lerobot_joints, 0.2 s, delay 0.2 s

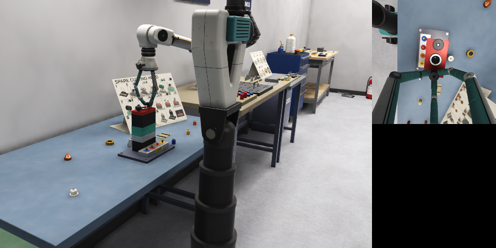R joints 61 59 -61 134 81 -103 93, 436 -229 214, 0 0 -100, 92 -39 0, 17, tips 0 -15 199, 13 7 199, -13 8 200. Torso joints 424. Base. Camera -382 926 548, 46 -84 -29, -87 -49 3
{"j1.pos": 60.6, "j2.pos": 58.9, "j3.pos": -60.9, "j4.pos": 134.1, "j5.pos": 80.6, "j6.pos": -102.8, "j7.pos": 93.4, "grip.pos": 10, "thumb_x.pos": 0.0, "thumb_y.pos": -14.7, "thumb_z.pos": 198.7, "index_x.pos": 12.9, "index_y.pos": 6.7, "index_z.pos": 199.1, "middle_x.pos": -13.2, "middle_y.pos": 8.2, "middle_z.pos": 199.5, "t1.pos": 424.2, "forward.pos": 0.0, "left.pos": 0.0, "turn_left.pos": 0.0}

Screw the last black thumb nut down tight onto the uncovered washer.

{"j1.pos": 59.1, "j2.pos": 58.6, "j3.pos": -59.0, "j4.pos": 133.9, "j5.pos": 80.5, "j6.pos": -103.7, "j7.pos": 149.5, "grip.pos": 15, "thumb_x.pos": 0.0, "thumb_y.pos": 11.1, "thumb_z.pos": 188.8, "index_x.pos": -23.3, "index_y.pos": -7.2, "index_z.pos": 182.2, "middle_x.pos": 19.2, "middle_y.pos": -14.4, "middle_z.pos": 181.6, "t1.pos": 424.5, "forward.pos": 0.0, "left.pos": 0.0, "turn_left.pos": 0.0}
